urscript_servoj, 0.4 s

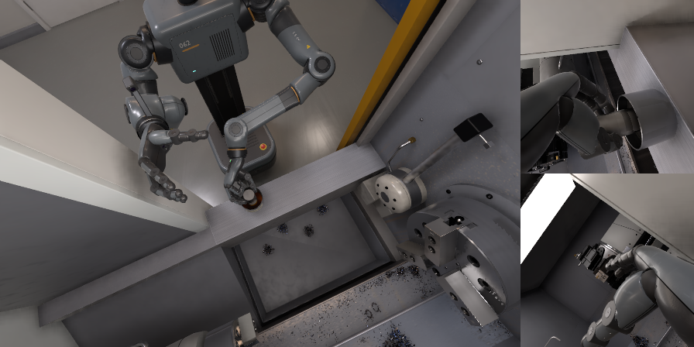R joints 37 24 -8 126 1 -56 118, 614 -145 481, 66 74 17, 72 -68 13, 96, tips 17 -13 122, 29 106 124, 6 107 125, -18 107 121. L joints 63 33 -77 106 7 -61 13, 605 -85 88, 76 26 -60, -31 95 1, 32, tips 17 -21 123, 26 -69 125, 6 -70 125, -14 -43 57. Torso joints 605. Camera 830 -58 865, -33 5 -94, 40 91 -9
servoj([0.6415, 0.4230, -0.1475, 2.1943, 0.0183, -0.9809, 2.0596]) # right
rq_move(0) # right
set_thumb([0.017, -0.013, 0.122]) # right
set_index([0.029, 0.106, 0.124]) # right
set_middle([0.006, 0.107, 0.125]) # right
set_ring([-0.018, 0.107, 0.121]) # right
servoj([1.0912, 0.5725, -1.3386, 1.8507, 0.1299, -1.0688, 0.2295]) # left
rq_move(170) # left
set_thumb([0.017, -0.021, 0.123]) # left
set_index([0.026, -0.069, 0.125]) # left
set_middle([0.006, -0.070, 0.125]) # left
set_ring([-0.014, -0.043, 0.057]) # left
set_torso([0.605])

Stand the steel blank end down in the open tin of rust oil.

servoj([1.0918, 0.5716, -1.3393, 1.8512, 0.1315, -1.0716, 0.2282]) # left
rq_move(153) # left
set_thumb([0.017, -0.019, 0.124]) # left
set_index([0.026, -0.073, 0.125]) # left
set_middle([0.006, -0.074, 0.125]) # left
set_ring([-0.013, -0.043, 0.057]) # left
